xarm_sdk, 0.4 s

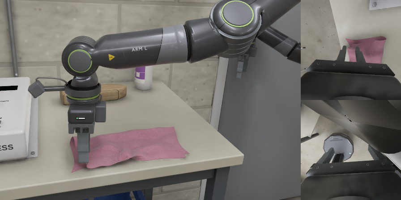R 325 -234 855, 0 0 -100, 0 -100 0, 110. L 489 648 858, 1 0 -100, 55 -84 1, 28. Camera 129 1100 1207, 40 -84 -37, -89 -44 6
right.set_servo_cartesian([325.2, -233.8, 854.9, 179.9, 0.1, 0.0])
right.set_gripper_position(850)
left.set_servo_cartesian([488.5, 648.1, 857.7, 179.6, -0.3, 33.2])
left.set_gripper_position(220)

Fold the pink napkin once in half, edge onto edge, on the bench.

right.set_servo_cartesian([325.2, -233.9, 854.8, 179.8, 0.2, 0.0])
left.set_servo_cartesian([489.4, 646.8, 852.0, 179.1, -0.2, 49.0])
